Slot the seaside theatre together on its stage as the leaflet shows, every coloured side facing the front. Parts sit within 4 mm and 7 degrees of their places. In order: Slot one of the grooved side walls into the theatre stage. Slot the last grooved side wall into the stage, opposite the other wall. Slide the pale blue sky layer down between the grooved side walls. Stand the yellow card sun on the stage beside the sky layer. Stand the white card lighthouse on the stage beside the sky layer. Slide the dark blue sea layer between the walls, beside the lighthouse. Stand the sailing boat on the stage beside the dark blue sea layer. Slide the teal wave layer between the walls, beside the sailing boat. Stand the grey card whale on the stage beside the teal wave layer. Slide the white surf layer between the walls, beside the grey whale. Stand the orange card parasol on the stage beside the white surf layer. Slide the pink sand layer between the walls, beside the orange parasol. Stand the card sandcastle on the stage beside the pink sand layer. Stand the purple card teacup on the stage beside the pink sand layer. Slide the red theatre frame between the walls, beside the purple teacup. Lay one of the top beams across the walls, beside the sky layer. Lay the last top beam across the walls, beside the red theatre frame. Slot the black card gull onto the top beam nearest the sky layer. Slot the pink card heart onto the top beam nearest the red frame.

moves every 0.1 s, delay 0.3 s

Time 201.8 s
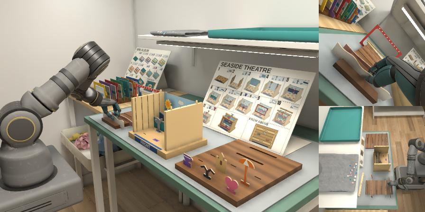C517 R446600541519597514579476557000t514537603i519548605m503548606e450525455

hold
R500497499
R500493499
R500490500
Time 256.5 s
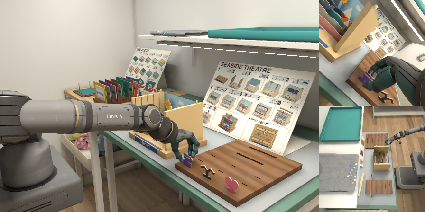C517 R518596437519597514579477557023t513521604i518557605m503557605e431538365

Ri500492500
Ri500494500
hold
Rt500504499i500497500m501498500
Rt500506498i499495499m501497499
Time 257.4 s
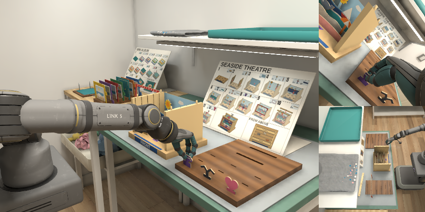C517 R518596437519597514579477557000t514536604i518548606m504548606e431538365

hold
hold
R500499501
R501497501
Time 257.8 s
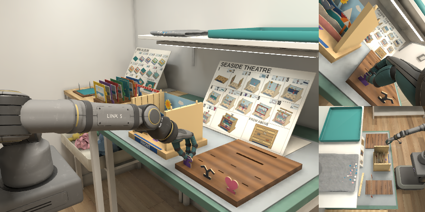C517 R518596437519597514579477557000t513538602i517548606m504548605e431538365

R501493501
R501490500
R500489500
R500489500
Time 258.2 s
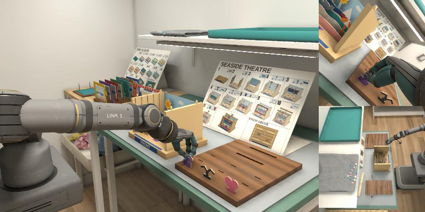C517 R518595437519597514579477557000t513538602i518549606m504549606e431538365

R500492501
hold
hold
hold
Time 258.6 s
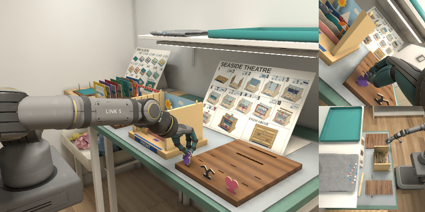C517 R518592437519597514579477557000t514539601i518550606m504549606e430537365

R492493504501499500500
R482485508502499499500
R468478515503499499500e478489497
R458475522503498499500e473486498
R452473529503498499500e473484500
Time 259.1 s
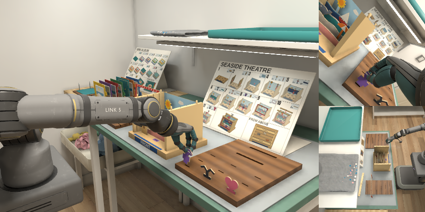C517 R518591437519597514579477557000t514539601i518550606m504549606e430536365

R451474535503498499500e477482504
R455477544503498500500e489478510
R463483552503498500500e504475517
R478495559504497499500e524474526
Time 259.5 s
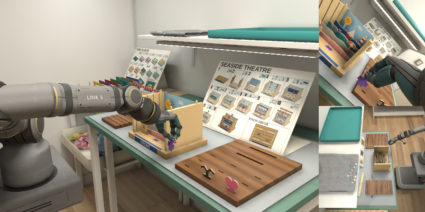C517 R505582444520596518578473557000t514539601i518550606m504549606e421532365

R493507561506497499500e542482529
R504518556507496498500e553499525
R509524546507496498500
R509526534506497498500
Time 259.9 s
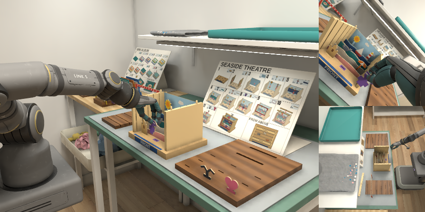C517 R491576461521595521576471558000t514539601i518550606m504549606e421523370

R507525524505498499500
R505522514
R503518506
R501515502
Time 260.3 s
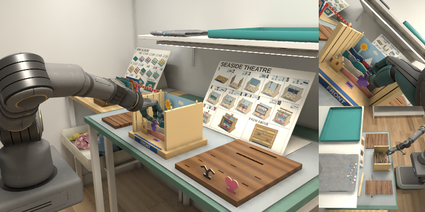C517 R493583478522593529573465559000t514539601i518550606m504549606e439525377

R500513500
hold
R500504500
hold
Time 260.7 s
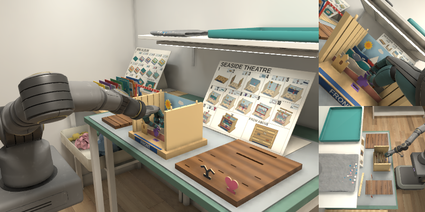C517 R495589482522592532572463558000t514539601i518550606m504549606e446534377

hold
hold
hold
hold
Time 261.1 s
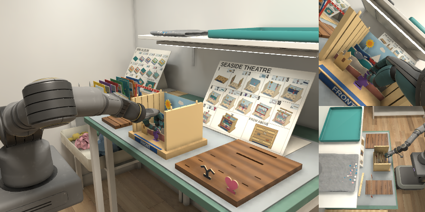C517 R494592482522592532572463558000t514539601i518550606m504549606e448536377

hold
R501502500
R501503500
R501503500
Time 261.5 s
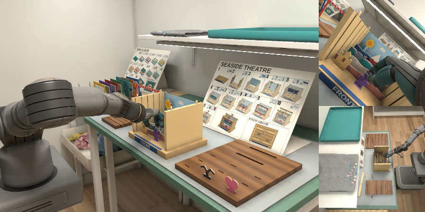C517 R494592482522592532572463558000t514539601i518550606m504549606e448536377

R501502500
R501501499500499499500
R500502500499499497500
R499503501496498495500
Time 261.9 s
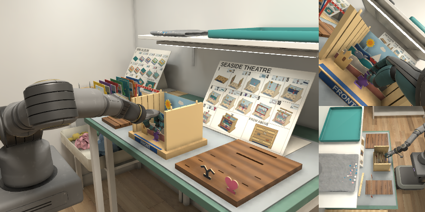C517 R495593482522592532572463558000t514540601i518550606m504549606e448536377

R497505503494498493500
R497505504493498493500
R497505504493498493500
R498504503495499495500
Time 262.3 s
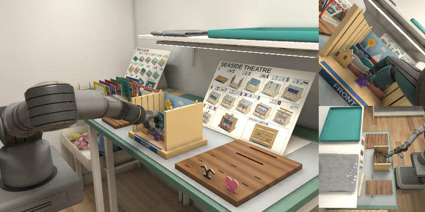C517 R494593482525592530570462560000t514540601i518550606m504549606e448537377

R499504502497500497500
hold
R500501500499500500500
hold
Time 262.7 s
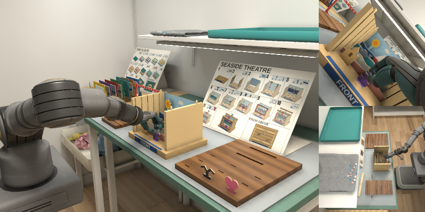C517 R494595483531592524566461565000t514540601i518550606m504549606e450536380

hold
hold
Rt498490502i500500499m500499500
Rt497479503i500502499m500499500
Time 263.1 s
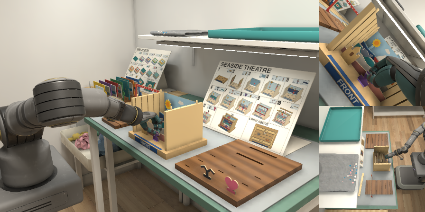C517 R493595483532592522566461565000t514540601i518550606m504549606e451536380

Rt497478503i500503499m500499500
Ri500501499m500501500
Rt500500501i500499500
Rt501508500
Rt501509500m500501500
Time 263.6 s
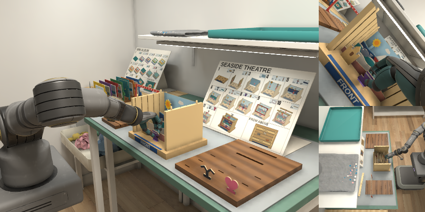C517 R494596483532592522566462565013t511524604i518551605m504548606e451536380

Rt501506500
Ri500499500
Rt500502500
hold
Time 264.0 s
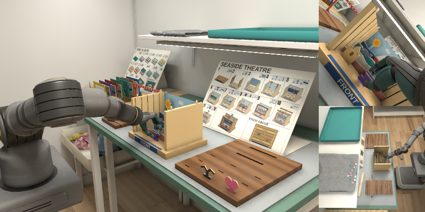C517 R494596483532592522566462565012t511525604i518551605m504549606e451536380

hold
R500488500t501495500i500505500m500506500e493486501
R500475502t501491500i500509500m500509500
R499460510500501501500
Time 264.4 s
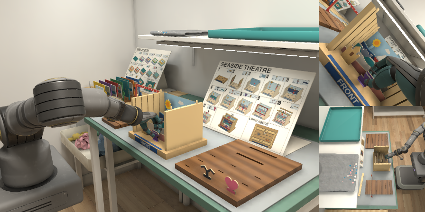C517 R494596483532592522566461565009t512528604i518550605m504550606e451536380

R498453521
R497449534499502503500
R497449543498503504500
R498451551498504505500
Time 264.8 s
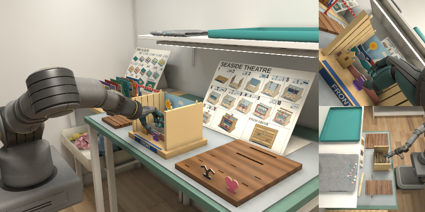C517 R493588484532592522566462565022t513522605i518557605m504557606e448530382

R499456557498504505500
R500463561499505505500
R500471565498505506500e514495564
R499481567498505506500e515504568
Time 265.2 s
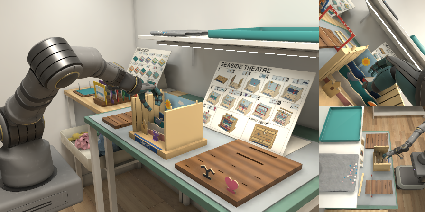C517 R493571497528594519570466563026t513520604i518559605m503559606e447517395

R497491569499504505500e514512571
R494500570499504504500e510517571
R491507569e505522571
R487514568499502501500e498526569
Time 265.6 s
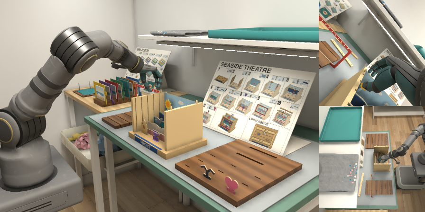C517 R493560519522596516576473560026t513520604i518559605m504559606e452515417

R484518566500501500500e492530567
R482520562e486531563
R482520557e480532558
R483520548
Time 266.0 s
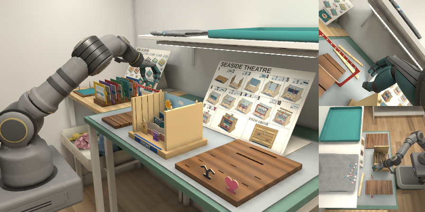C517 R490561543518597513579477557026t513520604i518559605m504559606e455521441

R486519539
R491519524
R497518511
R501513502
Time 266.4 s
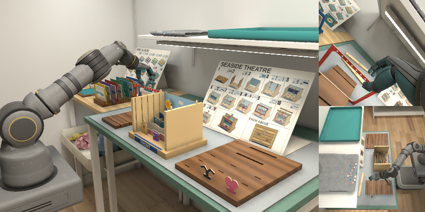C517 R483567564518597513579478557026t513520604i518559605m504559606e448532462

hold
hold
hold
hold
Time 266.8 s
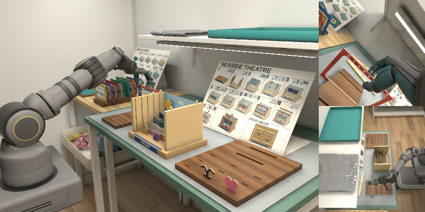C517 R481573570519597513579477557026t513520604i518559605m504559606e445537469

hold
hold
R500499498
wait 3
Rt501507500i500494500m500495499
